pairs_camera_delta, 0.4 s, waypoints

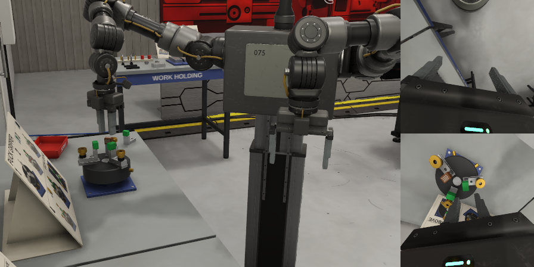R -293 -12 1384, -1 95 32, 86 17 -48, 33. L 230 63 1029, -1 94 33, 97 9 -23, 110. Base. Camera 651, 1 -94 -33

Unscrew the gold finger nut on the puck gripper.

R: position x=-11 y=-13 z=+97 rotation rx=+0.2 ry=+11.8 rz=+4.2 | L: position x=-1 y=+0 z=+0 rotation rx=-0.1 ry=+0.0 rz=+0.0 | base forward=+0 left=+0 turn_left=+0.0
